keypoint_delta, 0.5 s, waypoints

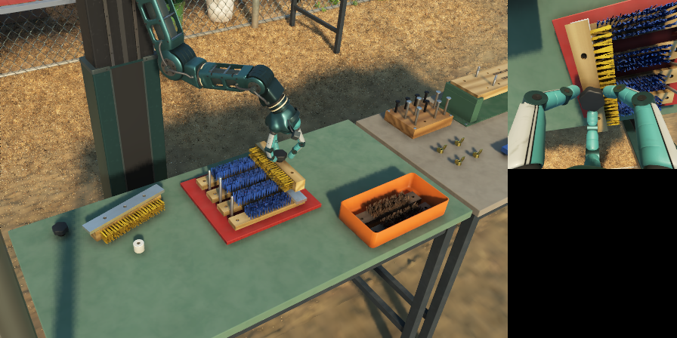R 112 916 1275, 0 100 0, -99 0 17, 42, tips 0 -31 151, 24 14 152, -25 14 151. Base. Camera 1044, 2 61 79, 100 -4 0

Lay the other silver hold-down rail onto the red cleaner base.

R451458483520501490480501509t500492501i510506500m491505501 B500500500
